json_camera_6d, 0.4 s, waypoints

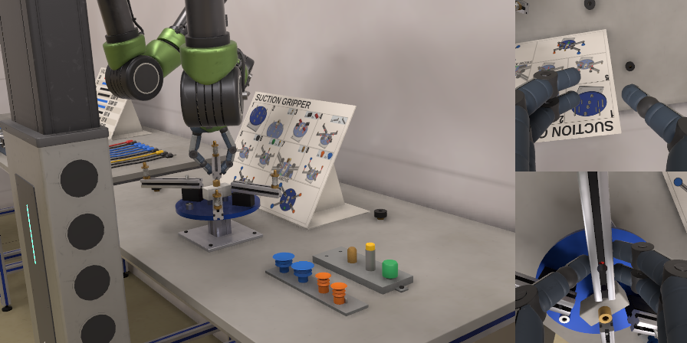R -96 -11 1467, 13 95 29, 99 -15 4, 14, tips 0 -15 145, 12 16 147, -12 15 146. L -114 -279 1689, 5 97 25, -33 -22 92, 36, tips 0 27 145, 12 -26 147, -12 -26 147. Base. Camera 490, -5 -97 -25
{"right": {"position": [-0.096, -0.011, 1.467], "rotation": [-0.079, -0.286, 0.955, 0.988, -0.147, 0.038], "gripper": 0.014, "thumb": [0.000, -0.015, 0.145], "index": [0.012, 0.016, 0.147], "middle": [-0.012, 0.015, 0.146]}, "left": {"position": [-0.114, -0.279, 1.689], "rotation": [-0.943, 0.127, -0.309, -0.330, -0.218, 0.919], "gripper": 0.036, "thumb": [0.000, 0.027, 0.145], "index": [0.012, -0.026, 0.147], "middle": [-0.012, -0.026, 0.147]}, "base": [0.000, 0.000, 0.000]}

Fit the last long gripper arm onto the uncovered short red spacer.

{"right": {"position": [-0.096, -0.010, 1.466], "rotation": [-0.080, -0.287, 0.955, 0.988, -0.147, 0.038], "gripper": 0.000, "thumb": [0.000, 0.005, 0.135], "index": [0.012, -0.004, 0.138], "middle": [-0.012, -0.004, 0.138]}, "left": {"position": [-0.114, -0.279, 1.688], "rotation": [-0.943, 0.126, -0.309, -0.330, -0.218, 0.918], "gripper": 0.036, "thumb": [0.000, 0.027, 0.145], "index": [0.012, -0.026, 0.147], "middle": [-0.012, -0.026, 0.147]}, "base": [0.000, 0.000, 0.000]}
